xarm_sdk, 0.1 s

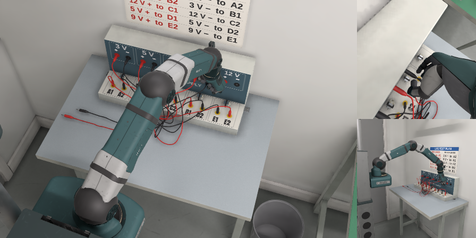R 718 -94 145, 18 57 -80, 5 -82 -58, 13, tips 18 28 106, 17 67 108, 6 44 74. Base. Camera -316 -374 1517, 52 20 -83, 36 -93 0
arm.set_servo_cartesian([717.8, -94.2, 144.8, -144.3, -9.9, -3.9])
arm.set_gripper_position(113)
arm.move_thumb(17.5, 27.6, 106.5)
arm.move_index(17.2, 66.7, 108.3)
arm.move_middle(6.3, 43.9, 74.5)
base.move(0.0, 0.0, 0.0)

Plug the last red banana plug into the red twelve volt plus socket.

arm.set_servo_cartesian([713.9, -98.8, 151.7, -144.3, -9.9, -4.4])
arm.set_gripper_position(101)
arm.move_thumb(17.5, 28.6, 106.5)
arm.move_index(18.2, 64.7, 107.2)
arm.move_middle(6.3, 44.0, 74.7)
base.move(0.1, 0.0, 0.0)
